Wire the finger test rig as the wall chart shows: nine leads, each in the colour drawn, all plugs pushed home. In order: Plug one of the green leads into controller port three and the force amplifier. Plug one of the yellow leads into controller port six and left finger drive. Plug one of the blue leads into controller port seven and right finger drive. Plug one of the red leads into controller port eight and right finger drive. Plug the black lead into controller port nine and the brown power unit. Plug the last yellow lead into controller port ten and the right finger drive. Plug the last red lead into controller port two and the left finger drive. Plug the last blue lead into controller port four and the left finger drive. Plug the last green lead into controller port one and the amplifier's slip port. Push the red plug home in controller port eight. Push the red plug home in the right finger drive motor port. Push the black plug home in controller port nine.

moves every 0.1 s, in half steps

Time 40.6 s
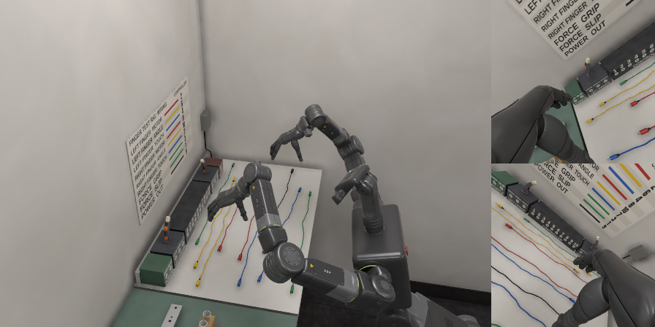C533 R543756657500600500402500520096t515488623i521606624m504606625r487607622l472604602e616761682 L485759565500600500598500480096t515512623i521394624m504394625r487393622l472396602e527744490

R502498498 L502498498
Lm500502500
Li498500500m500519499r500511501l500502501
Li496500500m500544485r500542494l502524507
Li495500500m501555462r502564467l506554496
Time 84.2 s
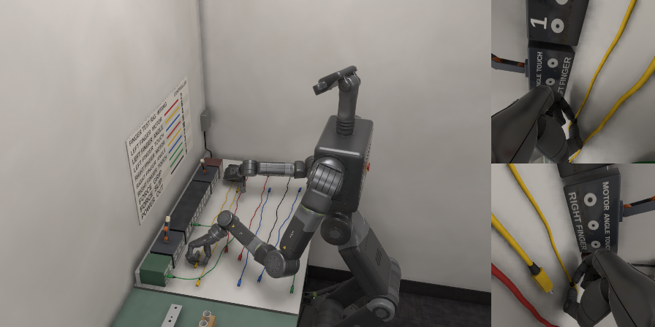C533 R486831729514576563403499524001t518535606i518558607m506544573r490540564l479539559e581792692 L450831578483577438597502475001t517465606i518442607m506457573r490460565l479461559e530793540

R502500498t502514492i503486491m500500497r500500497l501500497 Lt503481489i504517488m500500497l501500497
Rt502516491i503485490m500500497r500500497l501501497 Lt503480488i504519488m500500497r500500497l501500498
Rt502517490i503483489m500500497 Lm500500497r500500497l500500498
Rt503518489i504482488m500500497r500500497l500500498 Li504519487m500500497l500500498
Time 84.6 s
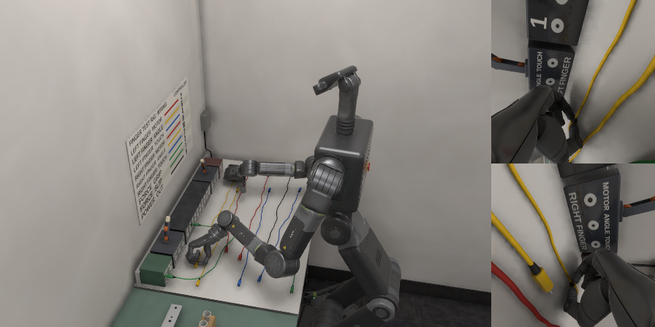C533 R486831729514576563403499524001t518535606i518558607m507544569r490540561l479540555e581792692 L450831578483577438597502475000t518465606i519442608m506457569r490460561l479461556e530793540

Rt503520487i505480487m500500497r500500497l500500498 Lt503480487m500500497r500500497l500500498
R500496500m500500497l500500498 L502498500
R502488500m500500497r499501498l500501498 L502492500m500500497r500499497l500499498
R508472497500498500500 L508476497500502500500
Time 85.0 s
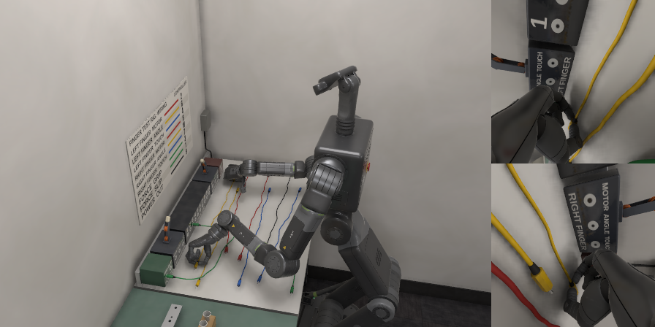C533 R486831729514576563403499524001t518535606i518557608m507544565r490540558l479540553e581792693 L450831578483577438597501475000t518465606i519442608m506457566r491460559l479460553e530793540

R513454490500496500500t502517490i504484489m500501498l500501499 L514458496500504502500t502484490i503516489m500500497l500499498
R507444477500488500500t501513493i503488492m500501498r500501498l500501498 L514448498500510500500t501488494i502512493r499499498l500499498
R497444462498478498500t500510494i502490494 L506446501500518500500t501491495i502510495m500499498
R487458449497470494500m500501499r500502499l500501499 L501454504498528498500l500499499
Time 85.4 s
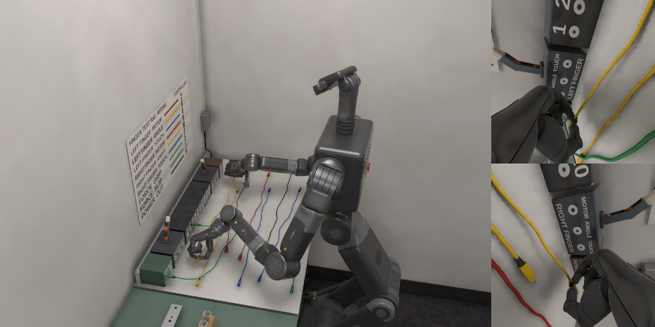C533 R487821725509576564401499516001t518535606i518557608m507545563r490541556l478541551e584792695 L452822578479577439595502469000t518465606i519442608m506456563r490459556l478459551e530792536

R480472442495466493500 L499468506498534498500m500498499r500498499
R480486438495464491500t501510495 L499484506498536498500
R480494438493462489500r500501500 L499492506500538498500
R480498440492462487500 L499498506500538498500
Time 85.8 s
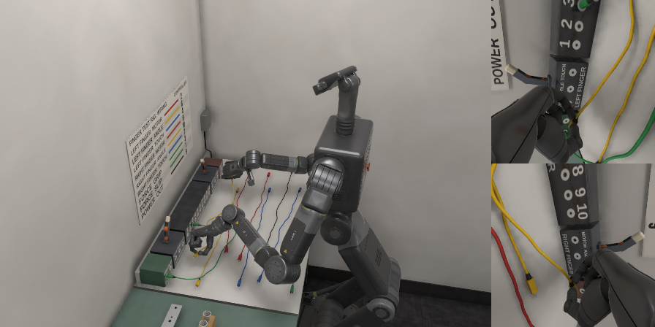C533 R483818713499578562401506491002t517535606i518557608m507545562r490543556l478542551e583791697 L451818579465576445584500446001t518465606i521443608m506455562r490457555l478458550e530788527

R478496438490462487500t501511494 L499498506500538498500t502490495i500510493m500500501
R480496438489464489500t502513493i503488492 L499500506500538498500t501491496i499509494
R480496440489464491500t502515491i503486490 L499498506500538498500i500509494
R480498440489462493500t502517490i503484489 L499498506500538498500
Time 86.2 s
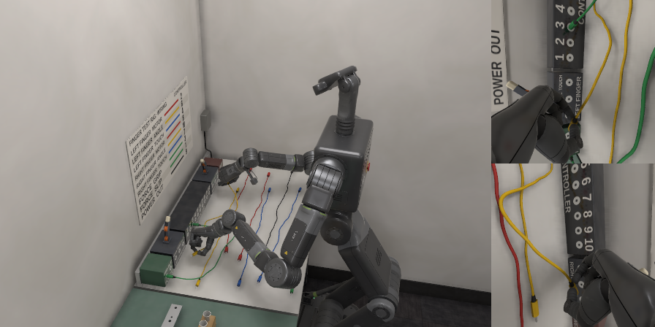C533 R478818700490583556407512465002t517535606i518557608m507545562r490543556l478542550e579788698 L450818581453576455567498426001t518465606i518443608m506455563r490457555l478458550e529783518

R480498440489462495500t502519488i504482487 L497498506500538498500
R482498442492464499500t503521487i504481486 L497498506500538498500
R482498442492464503500 L497498504500538498500t502488493i502511493
R482498442495462507500t504520487 L497498506500538498500t502486492i502513492
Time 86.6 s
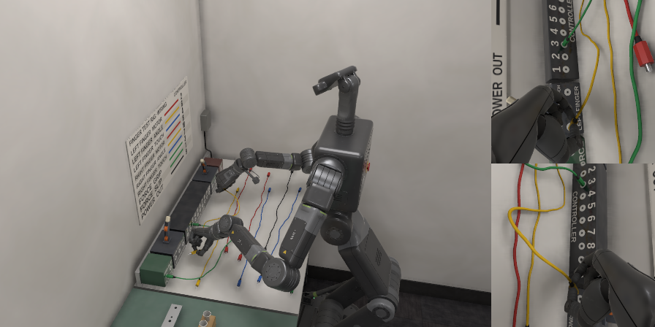C533 R473818688478585547419511442001t517535606i518557608m507545562r490543556l478542550e576787699 L449818583444577468546497411001t518465606i520443608m506455563r490457555l478458550e527776510

R482500440495462509500t503518489i504482487 L497498506500538498500t502484491i502515490
R482498440497462510500t504520487i505480485 L497498506500538498500t502483490i501517488
R482498440498462512500 L499498506500538498500t503481488i503519487
R482498442498462514500 L497498506500538498500t503480487i504519486
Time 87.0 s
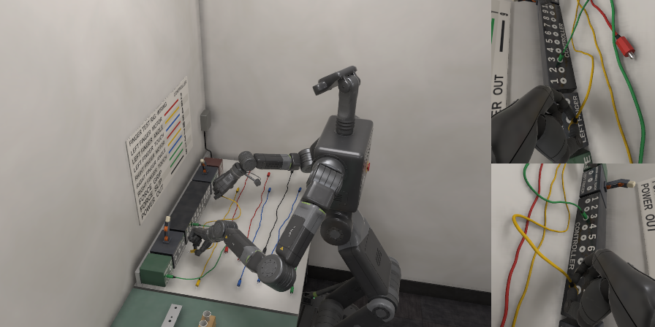C533 R469818675461584537437505423002t517535606i518557608m507545562r490543556l478542550e574786700 L448818585438577483521496402001t518465606i519443608m506455563r490457555l478458550e522768504

R482500442500464514500 L497498506499538496500
R482500442502464512500 L497498504498538496500
R480500442502462512500t502519488i504482487 L495498505498540498500
R477504446501462508500t502516491i504485490 L491504507500536498500
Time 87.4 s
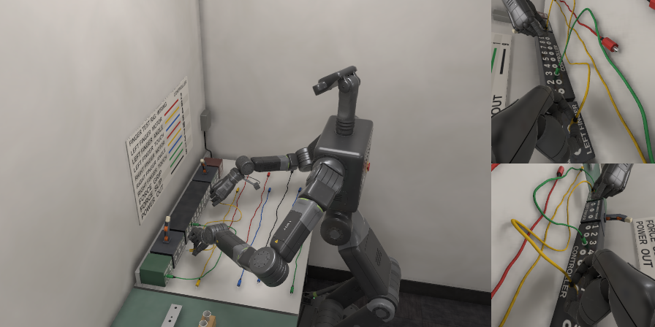C533 R465818663446580526458501409002t518535607i518557608m507545562r490543556l478542550e571784700 L446818586437578499494494400001t519465607i519443608m506455563r490457555l478458550e516758502

R476508451499466506500t502518489i504483488 L487508508500532498500
R473512465498474502500t502517489 L485512508500524498500t501481488i504518488
R477516481498484502500t502518489 L483514508500516500500t501485491i503514491m500500499e480496517
R483512494500492500500t502514492i503486491 L489512507t500490494i502510494l500499499
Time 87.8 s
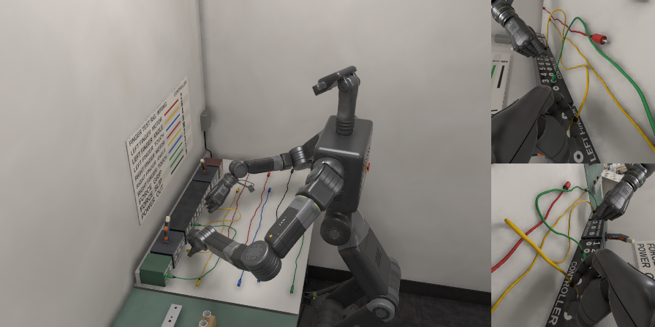C533 R459820655440579515476500403002t518535607i518557608m507545562r490543556l478542550e564781698 L443821588439579510477494403001t519465607i518443608m506455563r490457555l478458550e511754504

R494510499t501509495i502490494 L495506505500502500500i502509494l500499500
hold
Ll500500501
hold
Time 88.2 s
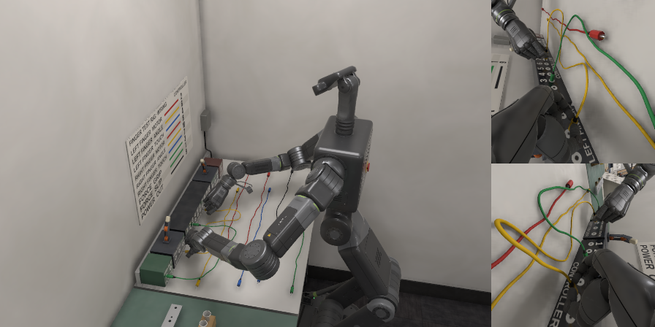C533 R458822654440579515477500403002t517535606i518557608m507545562r490543556l478542550e562781697 L442822588439579510476494403001t519465606i519443608m506455562r490457555l478457551e510755505

hold
hold
hold
hold
R502496502 L502496504
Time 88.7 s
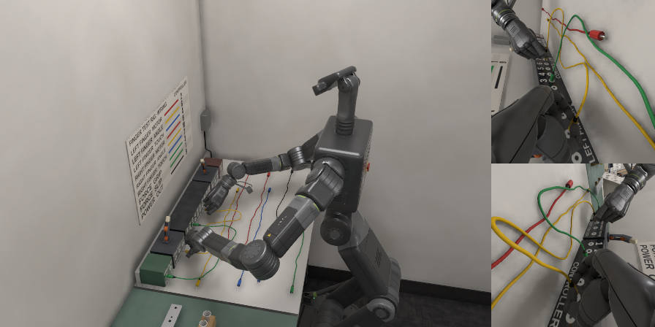C533 R458822654440579515477500403002t517535606i518557608m507545562r490543556l478542550e562781697 L442822588439579510476494403001t519465606i519443608m506455562r490457555l478458551e510755505

hold
hold
R502498502
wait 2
R500504500501498504500 L498500502500506500500
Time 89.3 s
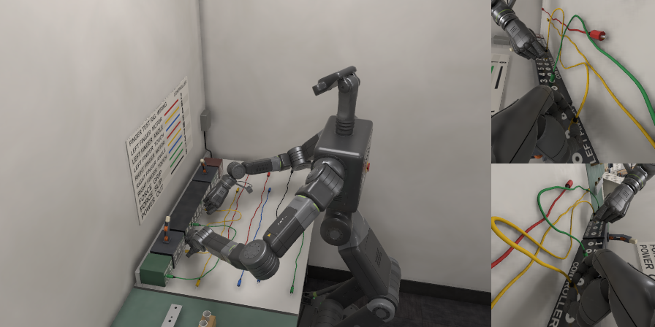C533 R458822654440579515477500403002t517535606i518557608m507545562r490543556l478542550e562781697 L442822589439579510476494403001t519465606i519443608m506455562r490457555l478458551e510755505

R496508501 L492502503500510502500
R496508501501498504500 L491502505
R496500502 L494500503
R496498501 L496498502
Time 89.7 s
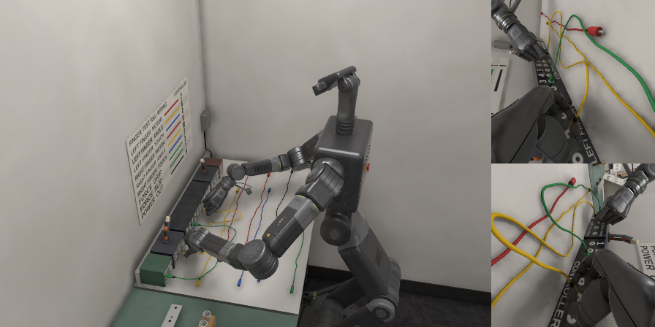C533 R456823655438577514478500402002t517535606i518557608m507545562r490543556l478542550e562781697 L440823589439578513472494404001t519465606i519443608m506455562r490457555l478458551e509756507

R494496503 L494496503
R492496503 L492496503
R493498505 L493496505
R490498503 L492498503
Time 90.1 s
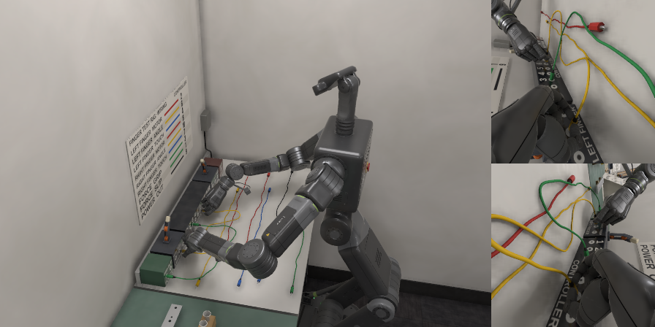C533 R455823655438577514478500402002t518535606i518557608m507545562r490543556l478542550e561781696 L439823590439578513472494404001t519465606i519443608m506455562r490457555l478458551e509756508

R491496505t501511495i502489493 L490496503
R491496505t501513493i503487492 L488496504t499488494i502511494m500500501
R491498505t501515492i503486491 Lt500486492i503513492
Rt501517490i504484489 Lt500484491i503515491
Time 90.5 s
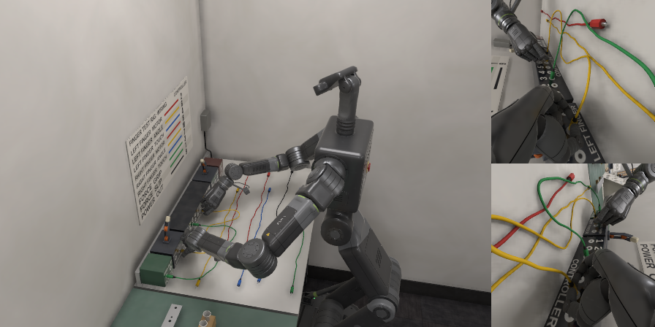C533 R454823655438577514478500402002t518534606i518557608m507545562r490543556l478542550e559780695 L437823590439578513472494404001t519465606i518443608m506455563r490457555l478458551e508757509

R497498504t501519489i504483488 Lt501482489i504517489
Rt501521487i504481486 Lt501480488i504518488
Lt501480487i504519487
hold
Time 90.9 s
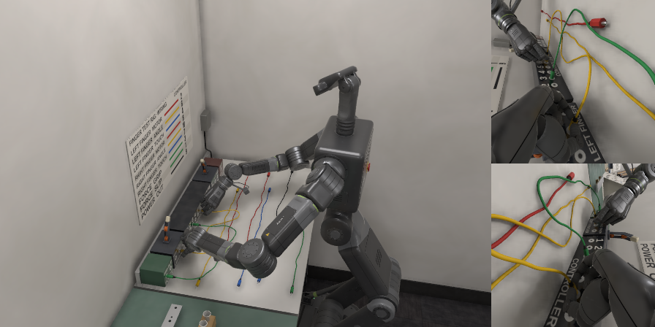C533 R453823655438577514478500402002t518535606i519557608m507545562r490543556l478542550e559780695 L437823590439578513472494404001t519465606i519443608m506455563r490457555l478458551e508757509

Ri504481486
hold
R500498502
hold
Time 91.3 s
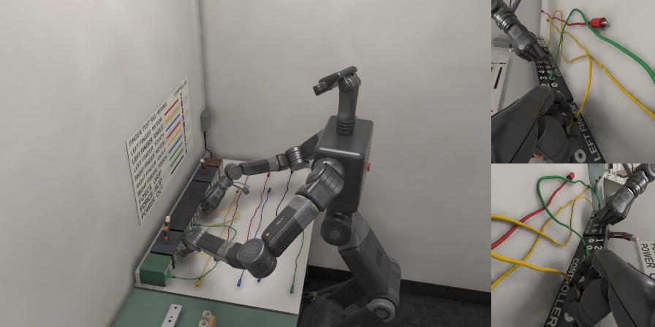C533 R454823655438577514478500402002t518535607i519557608m507545562r490543556l478542550e559780695 L437823590439578513472494404001t519465606i519443608m506455563r490457555l478458551e508757509

hold
hold
R500498502
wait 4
Rt500511494i502489494 Lt500489494i502511494
R498498502t500499500i500499500 L500496502t500501500i500501500
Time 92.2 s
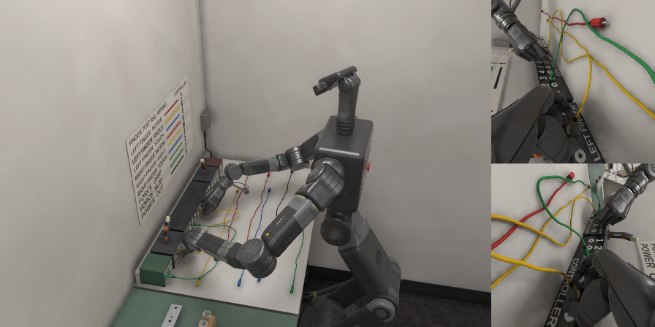C533 R454823655438577514478500402002t518534607i518557608m507545562r490543556l478542550e560780695 L437823590439578513472494404001t519465606i519443608m506455563r490457555l478458551e508757509

Ri500501500 Li499499500
Rt500498500i500502500 L504498501t500502500i499498500
R506500501t500497500i500503500 L506500499t500502500i499497500
R514502498500502498500t500497501i500503500 L510500499500498500500t500503500i500497500
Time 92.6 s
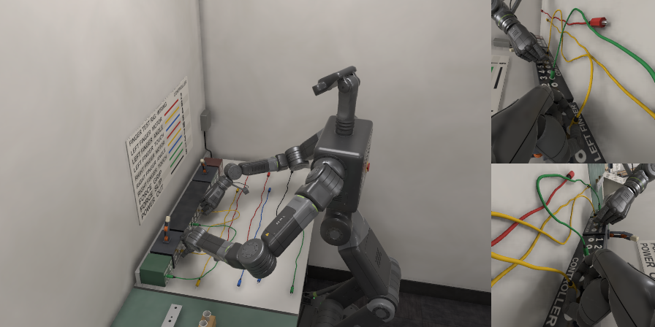C533 R453823655438577514478500402005t518532606i518559608m507545562r490543556l478542550e560780695 L437823590439578513472494404004t519467606i519441608m506455563r490457555l478458551e508757509

R520504497499502496500t500499500i500503500m500499503r500499502l500499501 L514502496500496498500t500502500i500497500m500501502r500501502l500501501
R518502498499502496500m500498507r500497503l501498505 L520504495500494498500t499500500i500498500m500502506r500501504l501503503
R512500498m500498508r500498506l500499504 L518506496500494500500i499499500m500502507r500502507l501502506
Rt499501500i499501500m500499507r500499504l501498504 L512502498m500501507r500501504l501501503
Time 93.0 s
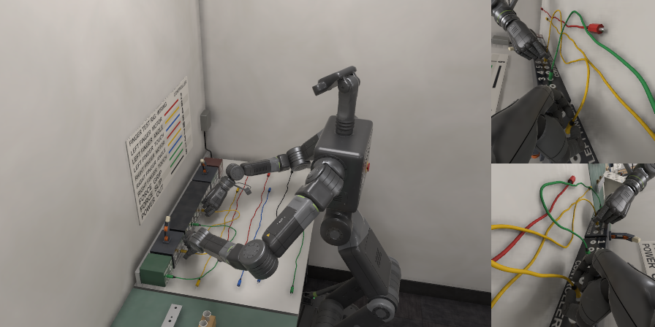C533 R456824655440579515477501403007t518531607i518562608m507543568r490540559l478540554e561781696 L440824589439579511476494403006t518468606i518438608m506457568r490458559l478460554e509756507

Rm500500505l501499504 L506500501500498500500t499500500m500500505l500500502
Rr500500502l501499504 Lm500500502r500500502l500500502
Rm500500502r500500502 Lm500500502
Rr500500502 Lm500500502
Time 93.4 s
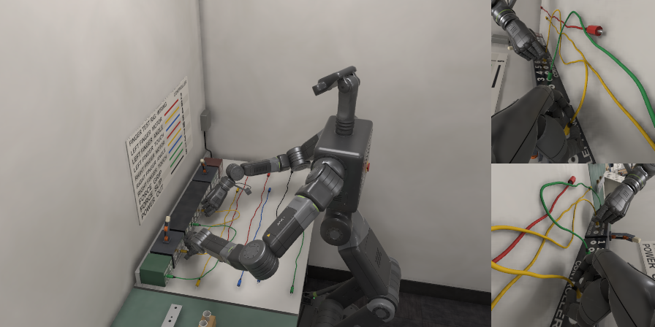C533 R456824655440579515477501403006t517532607i518563608m507543573r490541563l479539559e561781696 L441824589439579510476495403005t518468606i518438608m506457573r490459563l478460557e510756507

Rr500500502l500500501 Lr500500502l501500502
Rt500505500i501495500r500500503 L500494500t500495500i501505500r500501503l501501502
L500492502
R504498501i501495500 L498492502i501505500
Rt500498500i500495500 Li500505500
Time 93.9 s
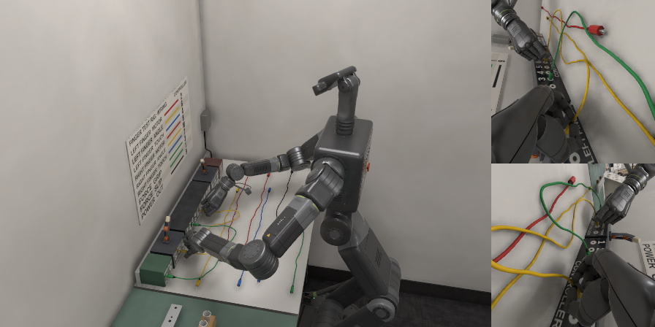C533 R456824655440579515477501403000t517536607i519558608m507543574r490540566l479539559e561781696 L440824589439579510476495403000t518464606i519442608m506457574r490460566l479461559e509756507

Rt500496500i500495500 Li500505500
Ri500495500 Lt500503500i500501500
R500498500t500501499i500498499 Lt500500498i501502498m500500499r500500499
R498496500t501506497i501496497m500501498r500500498l500501498 L498498502t500496497i501504497m500500497r500500497l500500497
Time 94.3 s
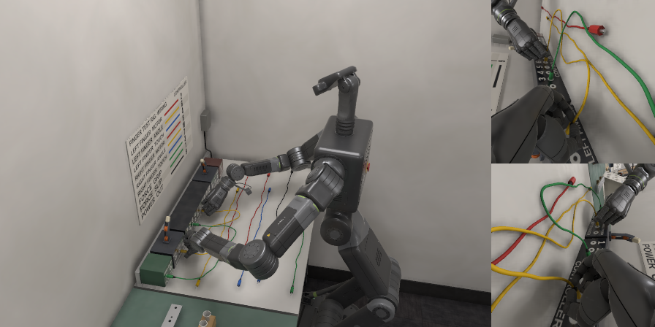C533 R456824655440579515477501403000t517533607i519553608m507543574r490540566l479539559e561781696 L440824589439579510476495403000t518465606i519445608m506457574r490460566l479461559e509756507

R496496502t501509496i501494495m500500497r500500497l501500497 L496496502t500497498i500503498l501500497
R492496503i501494497m500500497l501500497 L493496505i500503499m500500497r500500497
R489496505i501494497m500500497r500500497l501501497 L486494504t500497499i501504498m500500497r500500497l501499497
R483496508t500508497i501493496m500500497r500500497l501500498 L480494505t500496499i501505498m500500497
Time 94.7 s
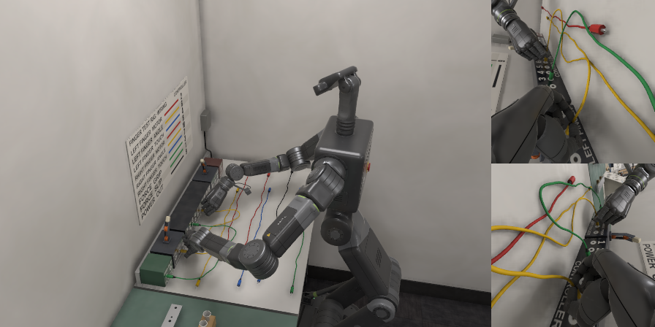C533 R456824654440579515477501403000t518536605i519553607m507543570r490540563l479539556e560781695 L440824590440579511476495403000t518464605i519446607m506457570r490460562l479461556e509756508

R479496509m500500497l500500498 L474494505t500495499m500500497r500500497l500500498
R475494511m500500497r500500497l500500498 L472494506t500494498i501506497m500500497r500500497l500500498
R475494511m500500497l500500498 L470494506m500500497l500500498
R475494511 L472494506t499493497i501507497m500500497r500499498l500499498
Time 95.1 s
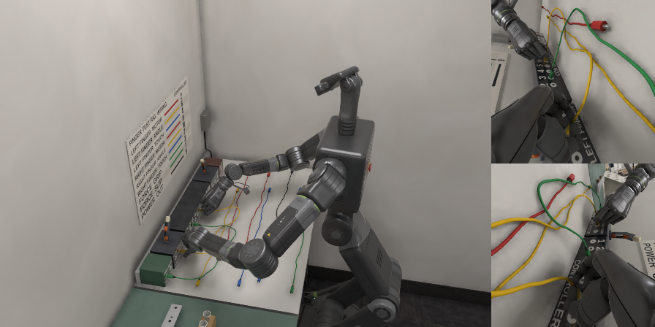C533 R454824655440579515477501403000t518536605i519553607m507544566r491540559l479540553e559780695 L438824590440579511476495403000t519464605i520446607m507457566r491460559l479460553e508757509

Rm500500497r499501498l500501498 L476494503t499493498r500499498
Lm500499498l500499499
Lr499499499l500499499
Rt500507498m500501499r500501498l500501499
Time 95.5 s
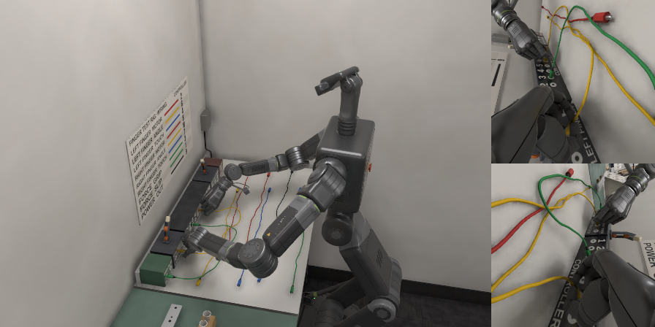C533 R454824655441579514477501403000t518536605i519553607m507544564r490541558l479541552e558780694 L438824590440579511476495403000t520464605i520446607m507456564r490459557l479459552e508757510

hold
Ri501493497r500501499 Lm500499499r500499499
R485494510t500504499i501497498m500500502r500500502l500500501 L480494503t499496499i500503499m500500502r500500501l500500501
R489494507t499499501i499504500m500499504r500499506l501498506 L484494502t498501501i499497500m500500506r500501506l500501503
R497494504t499495502i499509501m499499509l501498505 L492494501t497505501i498492501m500503509r500501505l500501505
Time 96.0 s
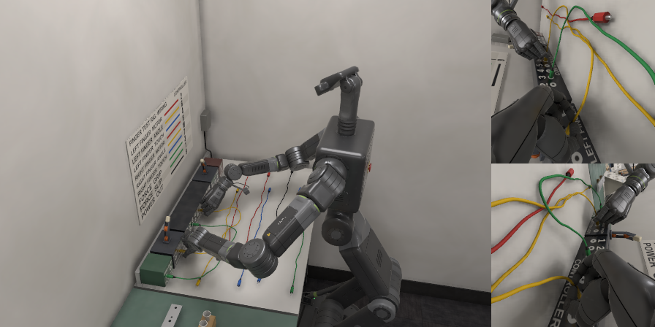C533 R454824655440579515477501403000t519537604i519554606m507544565r490541559l478541553e558780695 L438824590440579511476494403000t520463605i520446606m507456565r490459558l478459552e508757510

R506494501i499509501m499500506l501498506 L502496500i498491502m500501508r500501504l500501504
R510494501t498494503i498509502m500500504r500500502 L510496501t497506503i498491503m500500506r500500502
R516490498t499498501i499503501m500500502r500500502l500500503 L518498500t499503501r500500502l500500502
R526470501500504500500m500500502r500500502 L522484497t500501500i499500500r500500502
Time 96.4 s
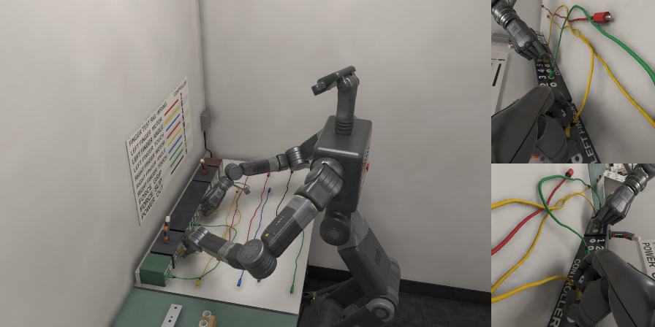C533 R455823655440579515477501403008t517531607i518564608m506543571r490541563l479539558e560780696 L439824590439579511476495403008t517469607i518436608m507457574r490459563l478460557e509756508

R541454505500510500500t500501499i500499500m500500502r500500502 L525470493500498500500r500500502
R556456515500520500500m500500502r500500502 L537458487500488500500i500502499r500500502l501500501
R566466528500528500500 L550454480500478500500r500500502
R567484536500536502500r500499501 L555466477500470502500
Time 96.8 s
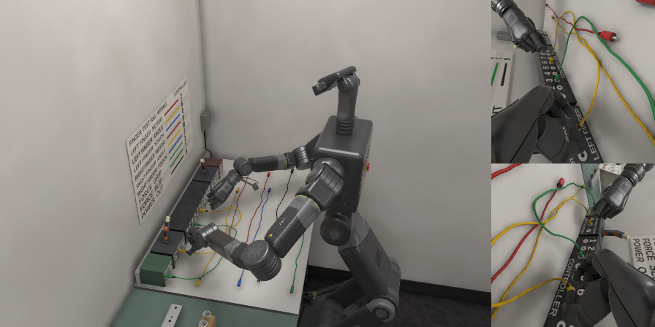C533 R465816658442579522465501406007t517532606i518563608m506543574r490541566l479539559e570783701 L446817587438579506484495402007t517469606i518437608m507457575r490459565l478460558e512752501

R564496542500540502500 L553486473500464502500l500501501
R562504542500540502500 L547500472500458502500
R560506545500540500500 L545502472502456502500
R560506543500540500500 L543504474502456504500
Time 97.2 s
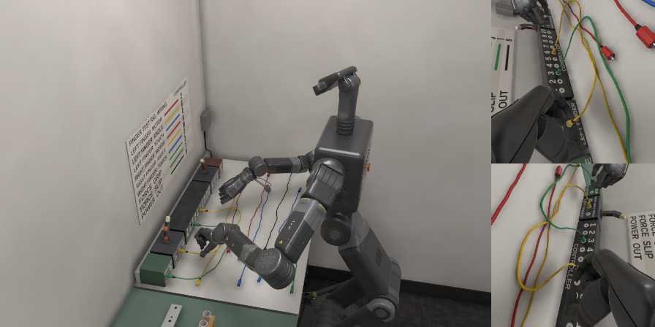C533 R478816667449578537441500419007t517532606i518563608m506543574r490540566l479539559e584789700 L456816581438578490510495401007t517469606i518437608m507457575r490460566l478461559e522756496

R560506545502542500500e566530467 L543506472501458504500
R560506543502542502500e566528461 L543506472501458504500
R560508543502540502500e562524462 L543504470500458502500
R560508543502540500500 L543504472500456502500
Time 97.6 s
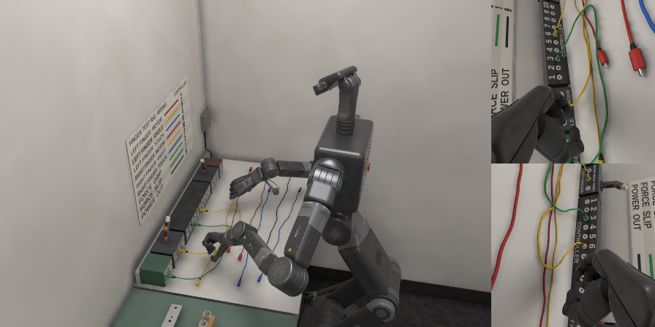C533 R490817676461577550421499439007t517532606i518563608m506543574r490540566l479539559e598795694 L464817574442577473538497408007t517469606i518437608m507457575r490460566l478461559e531763495

R558508545502540500500 L541506473500458502500
R558508545502542500500 L543508474500458502500
R558508545502540500500 L543508472500458502500
R558506543500540500500 L541506473500458502500
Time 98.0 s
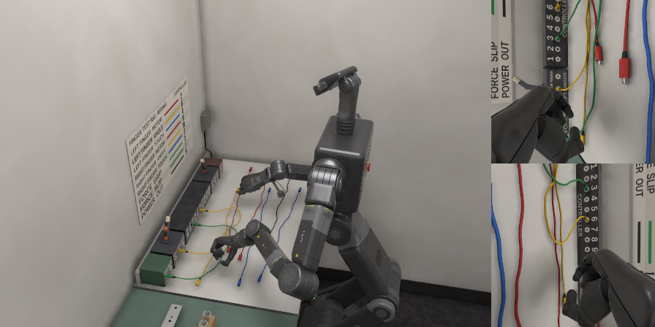C533 R503818685476577559407500463007t517532606i518563608m506543574r490540566l479539559e608797687 L473818568451577459564499423007t517469606i518437608m507457575r490460566l478461559e539770496

R556508545502540500500 L541506473500458502500
R556508545502542500500 L541506473498458502500
R556508547502542500500 L541508473498458502500
R556508547500540500500 L539508471500458502500e531530522
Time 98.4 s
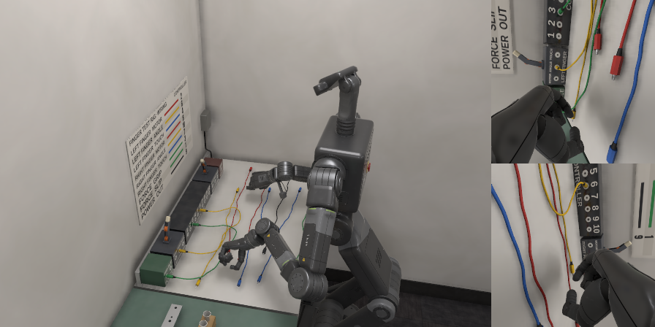C533 R515820694493577564400499491007t517532606i518563608m506543574r490540566l479539559e616799680 L482819561464576447583500444007t517469606i518437608m507457575r490460566l478461559e547777500

R556508545502540500500 L539508471500458502500
R554506543502538500500 L539506473500460500500
R548506540502534500500 L535506475500464500500
R534504532500526500500 L524504483500474500500
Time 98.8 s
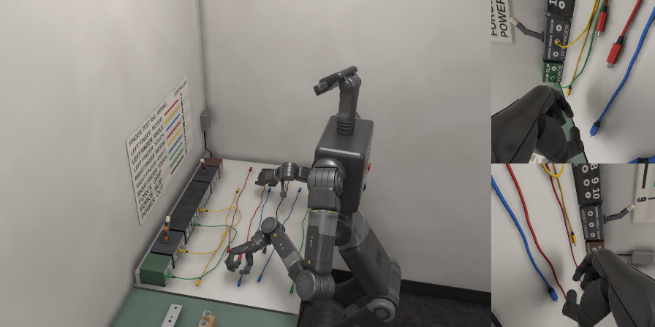C533 R526821703509576564401499516007t517532606i518563608m506543574r490540566l479539559e622799674 L490821555479577440595502469007t517469606i518437608m507457575r490460566l478461559e554782504

R520504518500516500500 L513502490498484500500
R507500507 L503500496498492500500
hold
hold
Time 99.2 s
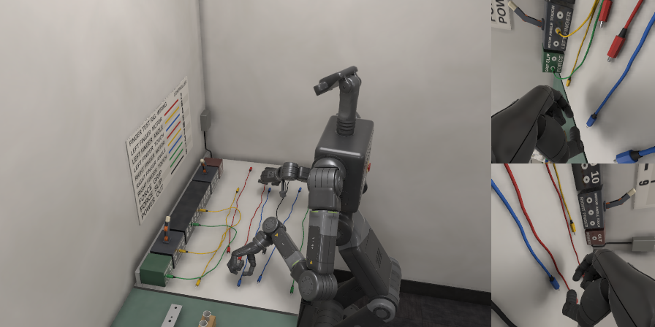C533 R530821705514576563403498523007t517532606i518563608m506543574r490540566l479539559e623799672 L493821553483577438597502476007t517469606i518437608m507457575r490460566l478461559e555784505

hold
R498500502
hold
R494502503 L496500502
hold
L496500502
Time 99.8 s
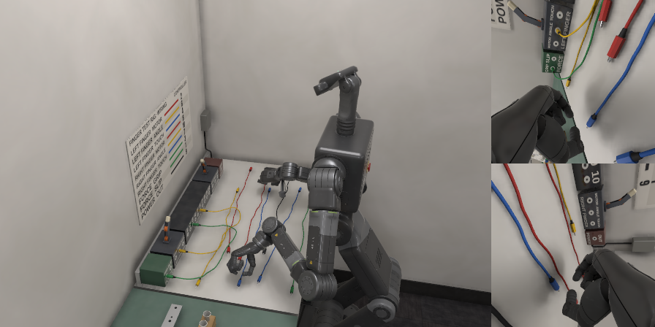C533 R529822705514576563403498523007t517532606i518563608m506543574r490540566l479539559e622799672 L492821553483576438597502476007t517469606i518437608m507457575r490460566l478461559e555784505

hold
hold
R498512500 L498512502
R500526500 L498526502
R500544500500502500500 L500542502
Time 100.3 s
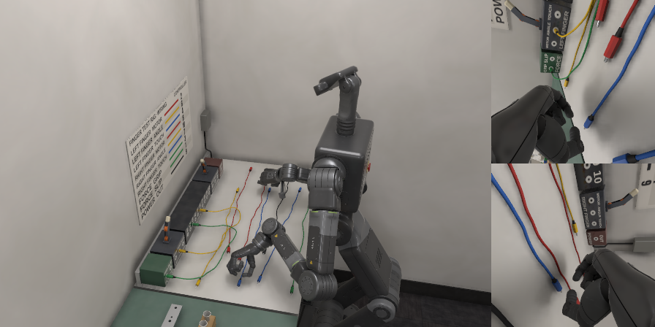C533 R529824705514576563403498523007t517532606i518563608m506543574r490540566l479539559e623799672 L492824554483576438597502476007t517469606i518437608m507457575r490460566l478461559e556784506

R500550500 L500548502
R500540500 L500538500
R500524500 L498522500
L498508502
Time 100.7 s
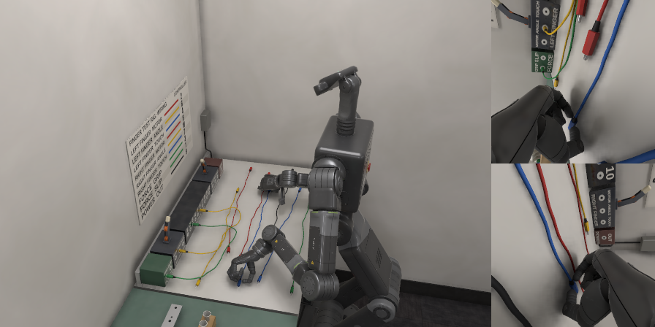C533 R529831705514576563403498524007t517532606i518563608m506543574r490540566l479539559e624799671 L492831553483576438597502476007t517469606i518437608m507457575r490460566l478461559e557785507

hold
Ri500499500 Lt501499501
Rt501499501 Li500500501
hold
Rt501504500i501495500 Lt501495500i500504500
Li501505500
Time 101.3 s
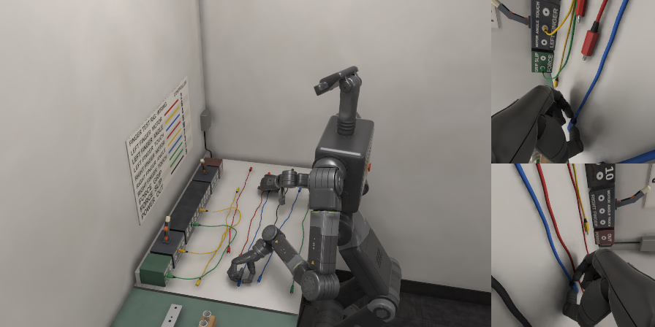C533 R529831705514576563403498524006t517532606i518562608m506543574r490540566l479539559e623799671 L492831554483576438597502476006t517468606i518438608m507457575r490460566l478461559e557785507

Ri501495500
Rt500502500i500495500 Li501505500
Rt500497500i500497500 Lt501500499i501503499m500500499
Rt501505497i502493496m500500499r500501499l500500499 Lt502492494i502510494m500500497r500500498l501500498
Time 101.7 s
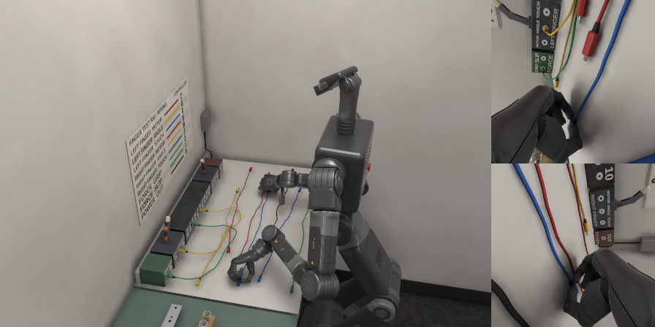C533 R529831705514576563403498524002t517535606i518559608m506543574r490540566l479539559e623799671 L492831554483577438597502476001t517465606i519441608m507457574r490460566l478461559e557785507

Rt502514492i503485491m500500497r500500497l500500497 Lt502484489i503516489r500500497
Rt503521488i504481487l501500497 Lt502482489i503517489m500500497l501499497
Rm500500497r500500497 Lt502480489i503519489m500500497r500500497
R500506500m500500497r500500497l501501498 Lm500500497r500500497l501500498
